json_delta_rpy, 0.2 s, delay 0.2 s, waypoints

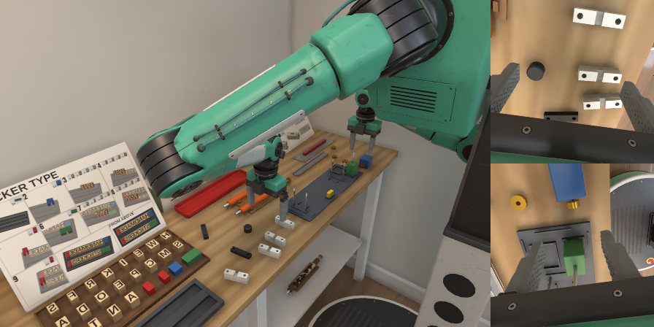R 318 -319 103, 0 0 -100, -100 -3 0, 60. L 373 190 92, 0 -1 -100, -100 0 0, 110. Base. Camera -131 801 694, 60 -63 -49, -74 -67 -5

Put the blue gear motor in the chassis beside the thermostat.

{"right": {"position": {"x": -6.2, "y": -43.7, "z": 0.4}, "rotation": {"roll": -0.5, "pitch": -0.9, "yaw": -2.6}}, "left": {"position": {"x": -0.2, "y": -1.1, "z": 0.2}, "rotation": {"roll": 0.1, "pitch": -0.1, "yaw": 0.7}}}
